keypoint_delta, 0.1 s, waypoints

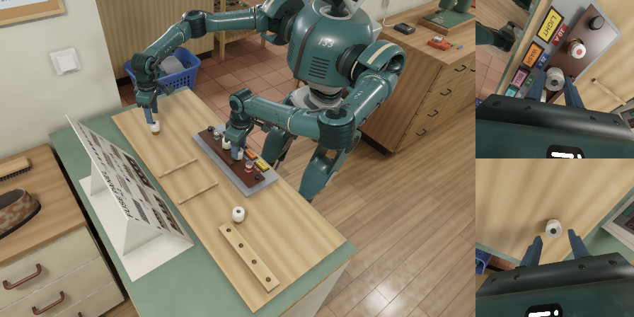R -271 774 936, 0 100 0, -13 0 -99, 51. L 43 793 787, 0 100 0, -51 0 -86, 35. Base. Camera 873, 4 73 69, 100 -5 0

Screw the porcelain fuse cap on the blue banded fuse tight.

R500500500500500500499500500 L499499500504501505498501495 B500500500
